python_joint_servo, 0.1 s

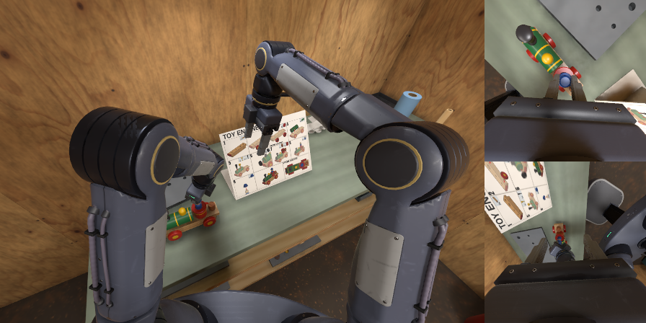R joints -31 40 -1 56 -7 93 92, 496 10 389, -8 15 -99, -87 -49 0, 72. L joints -43 39 -39 110 -24 42 103, 445 205 160, 9 33 -94, 96 -27 0, 22. Torso joints 595. Base. Camera 52 7 770, 69 6 -72, 9 -100 0
right.servo_j([-0.548, 0.699, -0.014, 0.985, -0.119, 1.628, 1.610])
right.gripper.move(0.072)
left.servo_j([-0.752, 0.682, -0.680, 1.915, -0.423, 0.740, 1.796])
left.gripper.move(0.022)
torso.move(0.595)
base.move(0.000, 0.000, 0.000)

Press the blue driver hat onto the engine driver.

right.servo_j([-0.549, 0.698, -0.014, 0.983, -0.120, 1.630, 1.611])
left.servo_j([-0.754, 0.669, -0.682, 1.918, -0.422, 0.747, 1.789])
left.gripper.move(0.000)
